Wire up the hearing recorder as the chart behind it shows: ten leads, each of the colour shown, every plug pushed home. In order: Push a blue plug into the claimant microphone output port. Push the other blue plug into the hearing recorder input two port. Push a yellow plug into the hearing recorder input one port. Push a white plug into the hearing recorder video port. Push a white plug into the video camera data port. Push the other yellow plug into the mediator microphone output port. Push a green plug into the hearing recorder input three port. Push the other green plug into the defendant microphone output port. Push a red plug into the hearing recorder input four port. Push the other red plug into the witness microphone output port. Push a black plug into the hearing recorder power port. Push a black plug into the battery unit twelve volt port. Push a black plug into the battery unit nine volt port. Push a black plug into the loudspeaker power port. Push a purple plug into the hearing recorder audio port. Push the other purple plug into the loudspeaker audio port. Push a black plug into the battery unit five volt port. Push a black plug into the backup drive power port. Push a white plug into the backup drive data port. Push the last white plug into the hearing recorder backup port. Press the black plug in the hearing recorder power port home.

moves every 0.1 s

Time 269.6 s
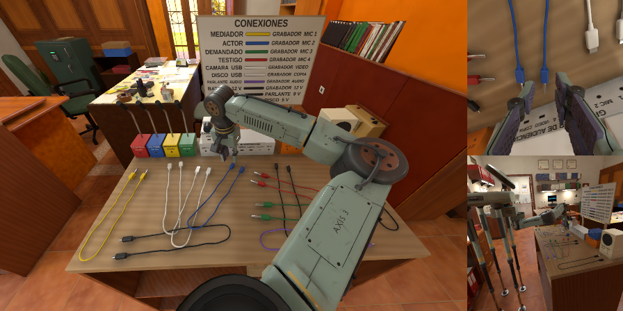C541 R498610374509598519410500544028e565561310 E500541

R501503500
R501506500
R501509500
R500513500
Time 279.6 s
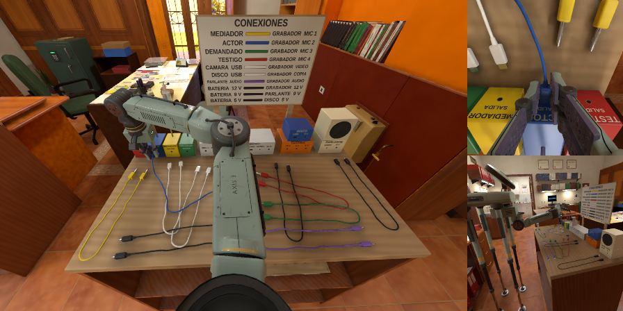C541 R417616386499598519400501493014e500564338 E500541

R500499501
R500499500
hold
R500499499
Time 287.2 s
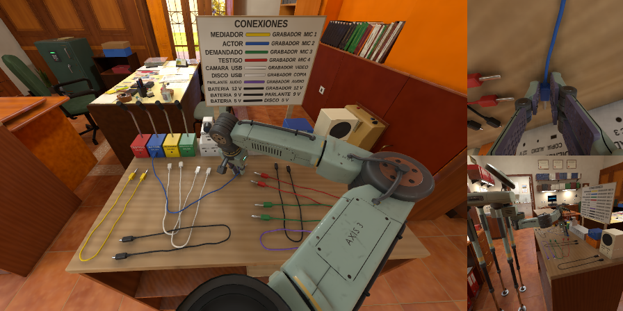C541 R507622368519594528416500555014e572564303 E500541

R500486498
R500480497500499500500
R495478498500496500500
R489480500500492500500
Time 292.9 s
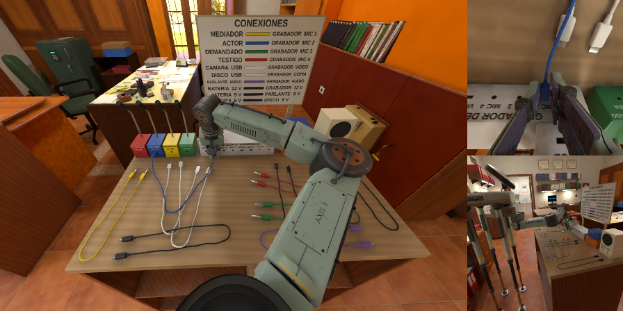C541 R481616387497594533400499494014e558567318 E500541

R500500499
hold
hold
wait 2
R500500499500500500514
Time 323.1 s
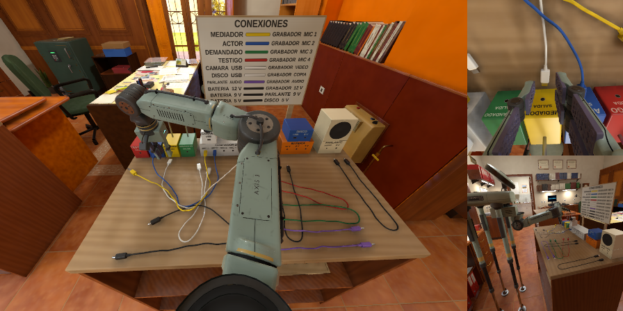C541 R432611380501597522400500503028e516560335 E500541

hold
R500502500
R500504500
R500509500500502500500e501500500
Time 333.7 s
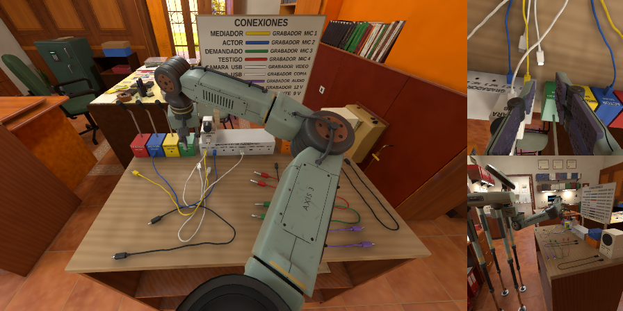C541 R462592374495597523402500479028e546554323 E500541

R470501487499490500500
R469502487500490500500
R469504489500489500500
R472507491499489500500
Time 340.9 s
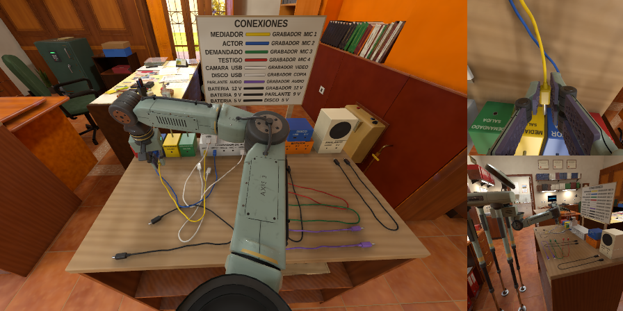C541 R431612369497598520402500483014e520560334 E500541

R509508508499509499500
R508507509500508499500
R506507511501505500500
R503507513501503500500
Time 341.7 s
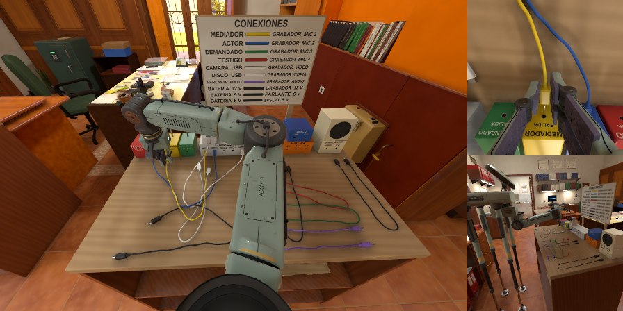C541 R434617377499598520400501494014e520563335 E500541

Re499497499
hold
hold
hold
R501499500
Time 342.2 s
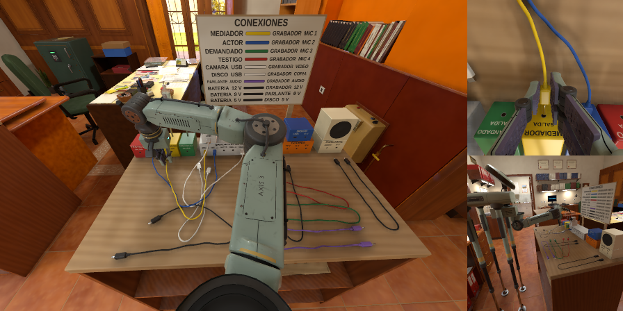C541 R434616377499598521400501494014e520561335 E500541

R501499501
R501499502
R500499503
R500500503
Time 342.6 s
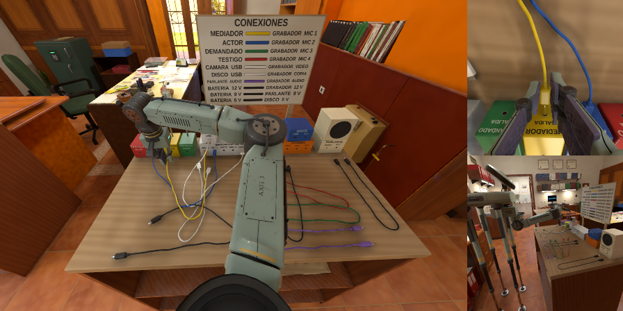C541 R434616378499598521400501494014e520561335 E500541

R500500503
R500500503
hold
hold
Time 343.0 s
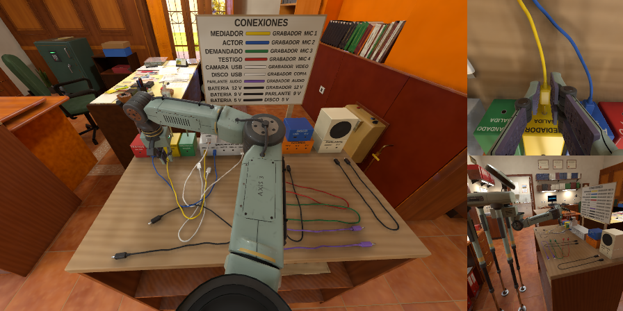C541 R434616379499598520400501494014e519562335 E500541

hold
R500499501
R500499502
R500499504
R500499505
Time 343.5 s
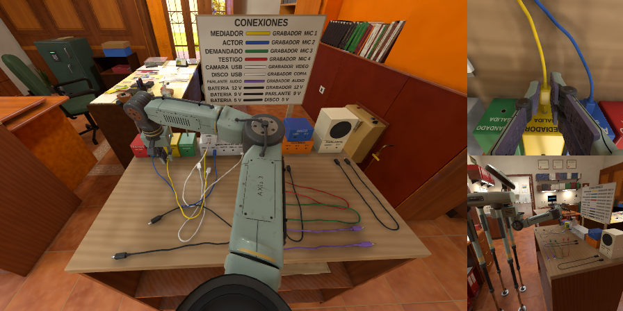C541 R434616380499598520400501494014e519562335 E500541

R500499506
R500499507
R500499508
R500500509
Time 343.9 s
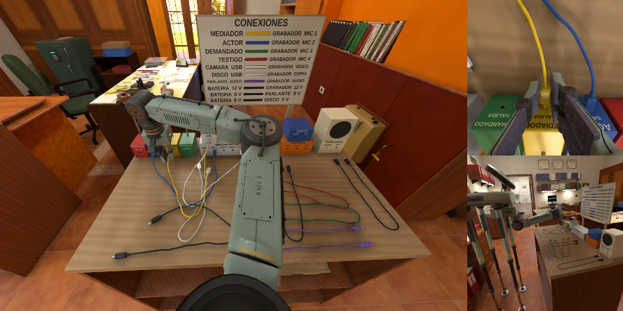C541 R434616382499598520400501494014e518562336 E500541

R500500509
R500500509
R500500510
R500500510
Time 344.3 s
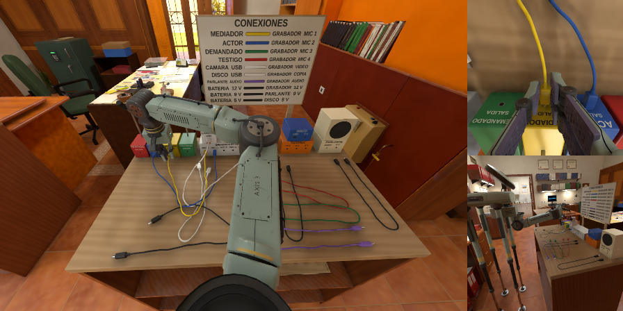C541 R434616384500598519400501494014e517563336 E500541

R500500509
R499500508
hold
hold
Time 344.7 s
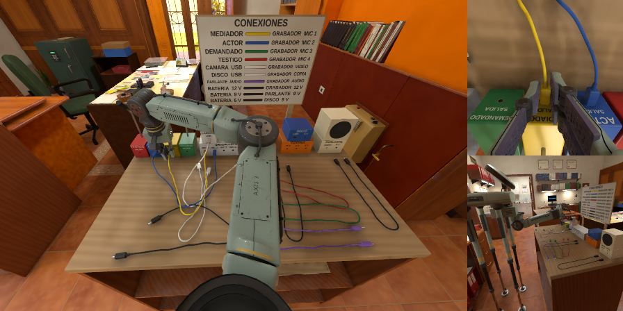C541 R434616386500598519400501494014e516563336 E500541

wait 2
R500499503
R500499502
R500499500
R500499499
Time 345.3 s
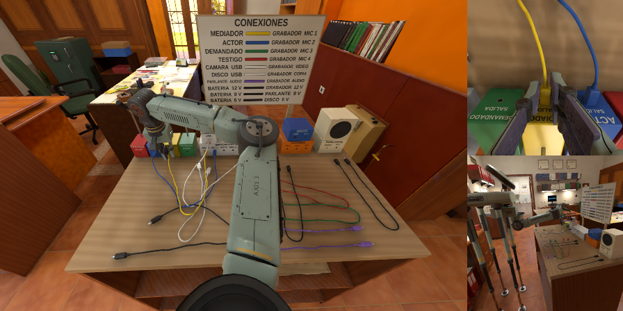C541 R434616386499598520400501494014e516563336 E500541

R500499498
hold
R501498498
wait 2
R500499498
R500499499
R500499500
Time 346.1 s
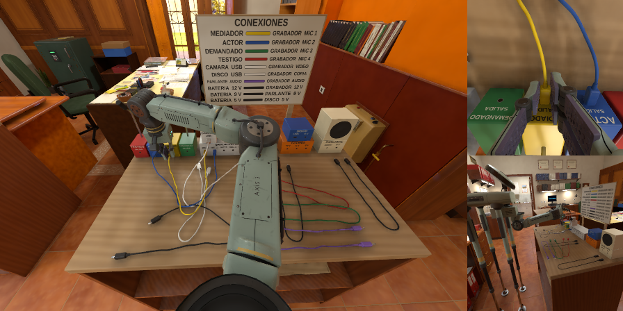C541 R434616386499598521400501494014e517563336 E500541

R500499502
R500499503e499497500
R500499504
R500499505
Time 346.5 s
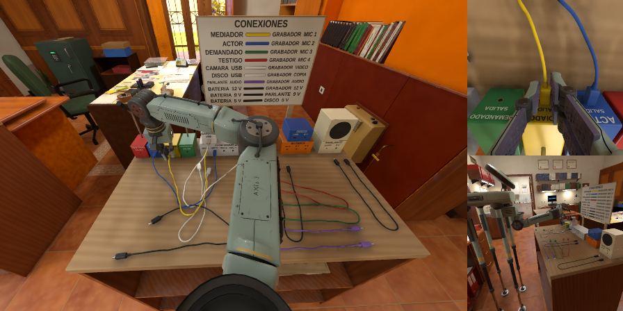C541 R434617386500598520400501494014e516563336 E500541

R500500506
hold
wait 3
R500500505
R500500504
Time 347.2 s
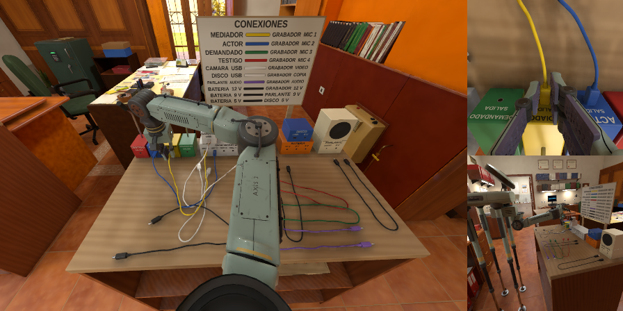C541 R434617386500598519400501494014e516564336 E500541

R500500502
R500500501
R500500500
R500499499
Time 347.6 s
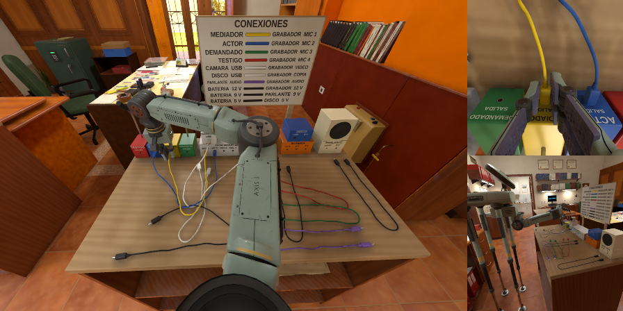C541 R434617386499598520400501494014e516563336 E500541

hold
hold
R500499499500500500514
hold
hold
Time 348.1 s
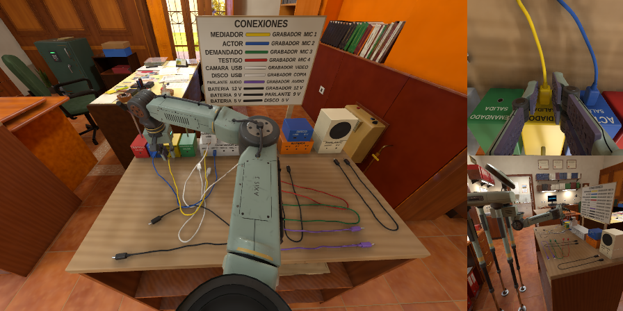C541 R434617385499598520400501494024e516563336 E500541

hold
hold
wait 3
R500498499
R500495498
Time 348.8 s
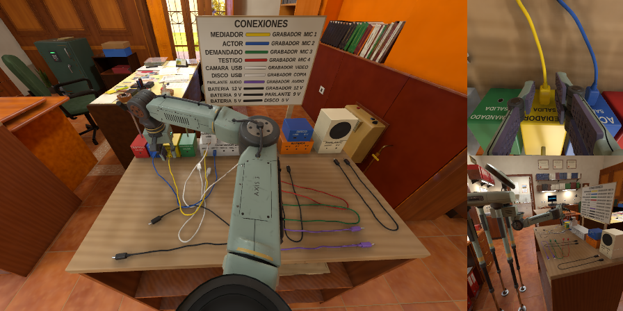C541 R434617385499598520400501494028e517563336 E500541

R500489495
R501484493
R503478488500499500500e506487495
R507475484500498500500
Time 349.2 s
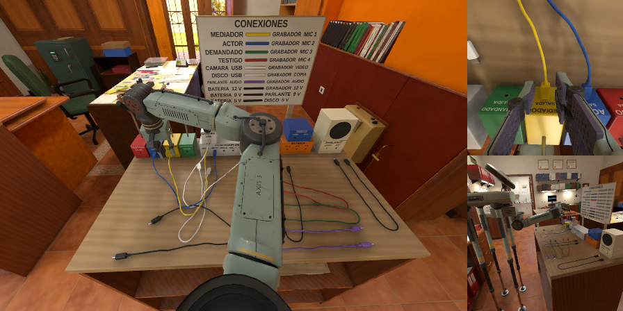C541 R434610382499598521400501493028e518560335 E500541

R513476479500496500500
R520484477500495500500
R524489475501493500500e532492489
R525490475501493500500
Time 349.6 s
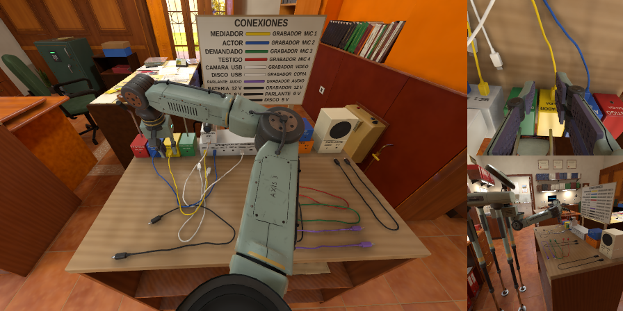C541 R442602373497598522401501486028e528555331 E500541

R525489475500493500500
R525489476500493500500
R526490477500492501500e531498484
R526492478500492501500
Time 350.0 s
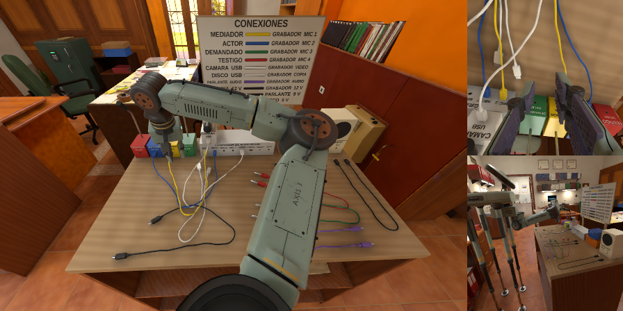C541 R452598363494597523403500476028e542554325 E500541

R527493479500491500500
R525495482500490500500
R525497485500489500500
R526499487501488500500
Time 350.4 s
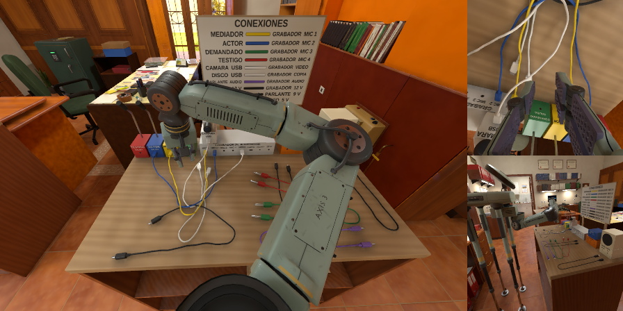C541 R463595355490597523407500462028e554557318 E500541

R525500489501488501500e526511482
R525501491500488501500
R524502492500488501500
R524502492500488500500
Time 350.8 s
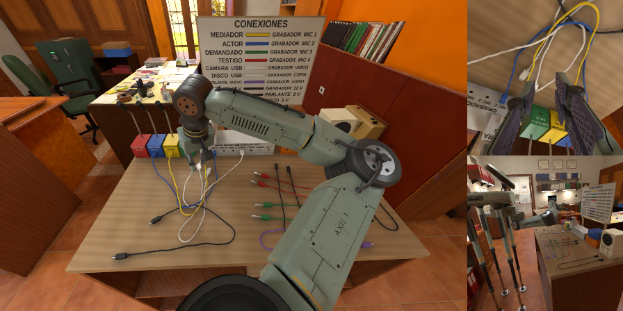C541 R474596351485596522415499447028e565563311 E500541

R524502492500488500500
R524502491501488501500
R525503491501487501500
R525503492501487500500e518516479
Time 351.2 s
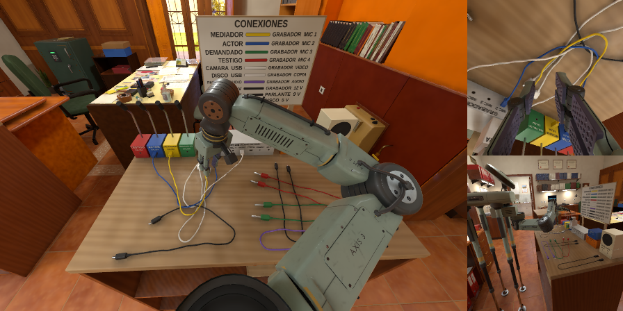C541 R484597347480596521426499432028e574572302 E500541

R524502493500488500500
R524501492500488501500
R524501491500488501500
R525502491501488500500
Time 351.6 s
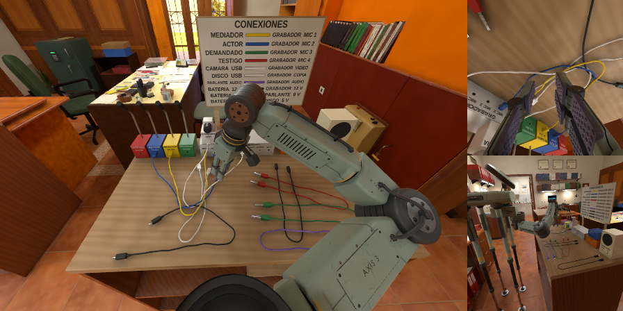C541 R494598344475595517440499420028e580579294 E500541

R525502491501488500500e512511477
R525503492501487501500e514503472
R526504492500488501500e513502472
R526505492500488500500
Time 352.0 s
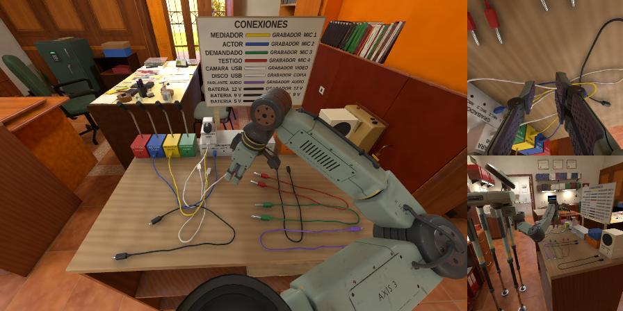C541 R505599340471595514455500411028e586582283 E500541

R525506493500488500500e508511479
R525506493500488501500e508504475
R526508492500488501500e508503474
R526509491501489500500e507504475
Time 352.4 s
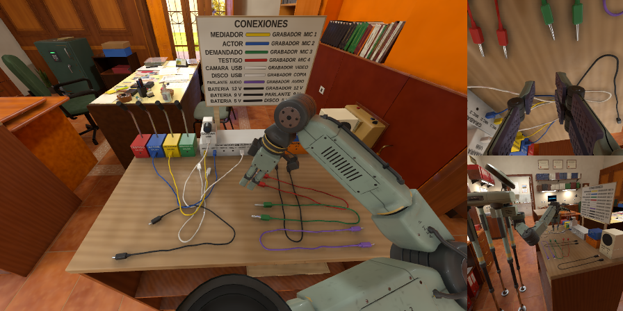C541 R515601337468594509472500404028e589585273 E500541

R526511492500489500500e506502475
R525509493500489500500e505495475
R525511492500489500500e504493474
R524513492500489500500e503498478
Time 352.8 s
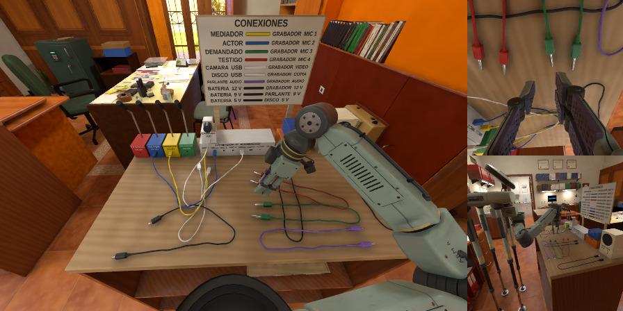C541 R526606334466594504487500401028e591585262 E500541

R522511494500491500500
R518508496500492500500e501502489
R513506497500494500500e501494490
R509504497e501490490
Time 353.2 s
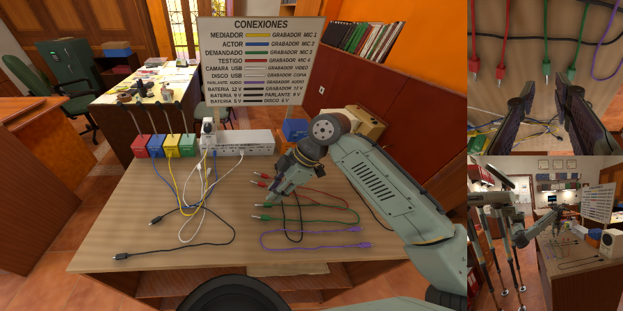C541 R534610332466594500499500400028e592586256 E500541

R505502498500498500500
R502501499
hold
hold
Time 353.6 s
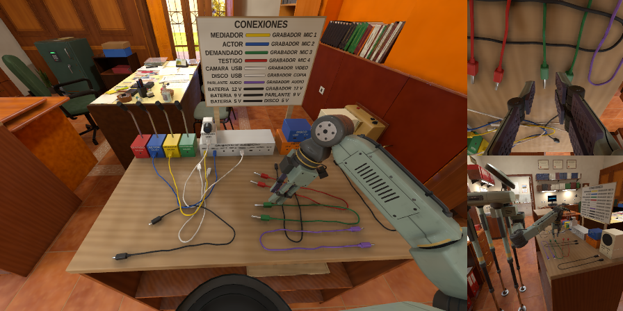C541 R535610331466594500501500400028e592585255 E500541

hold
R500502500e500497498
R500505500
R500509500
R500513501
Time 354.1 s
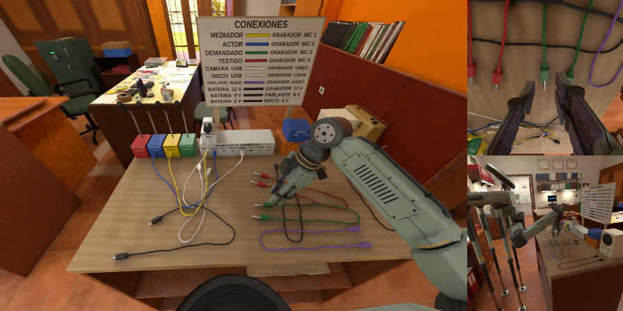C541 R535612331466594500501500400028e592585254 E500541

R499517501500501500500
R499520501
R499519500
R500516500
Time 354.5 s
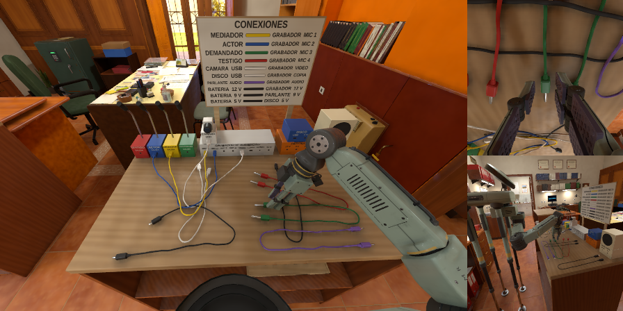C541 R535620332466594500500500400028e592590253 E500541

R501511500e500502497
R501506499
R501503499
hold
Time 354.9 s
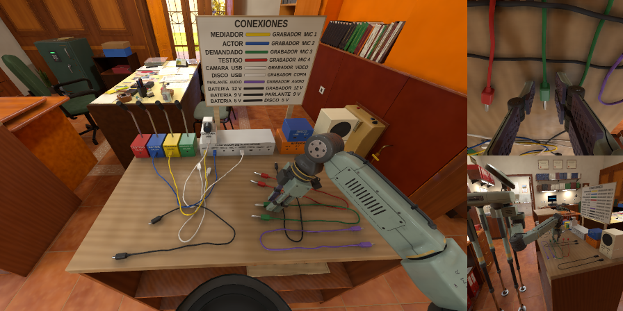C541 R535623332466594500500500400028e592590253 E500541

hold
R500501500500500499481
hold
hold
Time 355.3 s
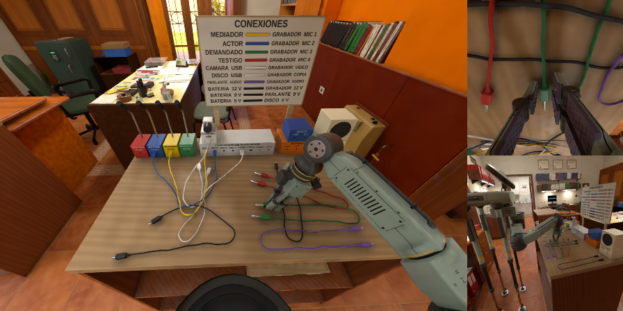C541 R535623331467594500500500400015e592590253 E500541

R500501501
hold
hold
R500501500500500500494
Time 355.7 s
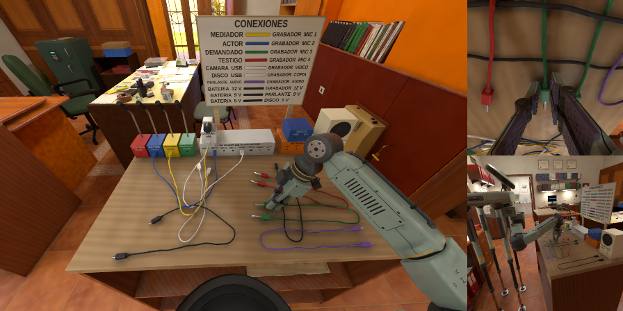C541 R535623332466594500500500400014e592590253 E500541

R500501500500500500504
hold
hold
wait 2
R500497501
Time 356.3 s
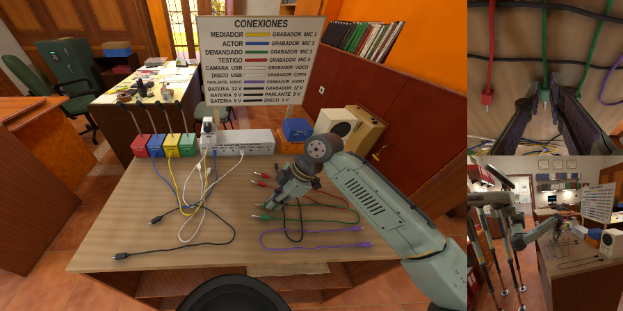C541 R535623331466594500500500400014e592590253 E500541

R500493501
R497487501500501500500
R493484501500503500500
R486486502500506500500
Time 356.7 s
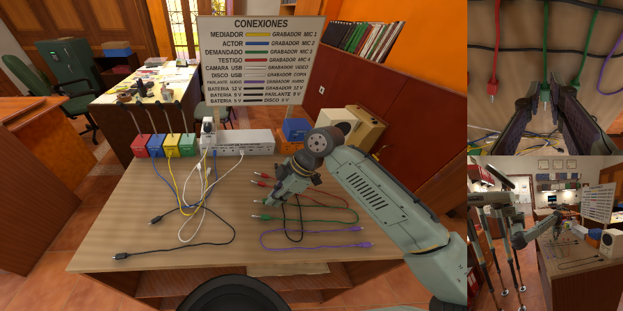C541 R533617332467594501497500400014e592588254 E500541

R479491503500509501500
R475495503500510501500e500491507
R475497503500511500500
R476498503500510500500
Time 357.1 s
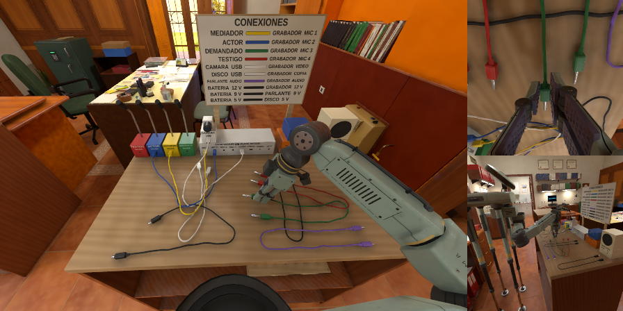C541 R523614333467594506482500402014e592583257 E500541

R475497504500511501500
R475497504501511501500
R475497504501511500500
R478497505500511500500e498486513
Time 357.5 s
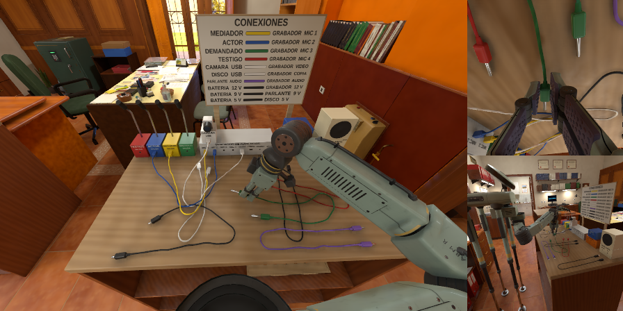C541 R513614335468594511467500406014e591580263 E500541

R479497507500511501500
R482497508500512501500
R483498509500513500500
R486497511500513500500
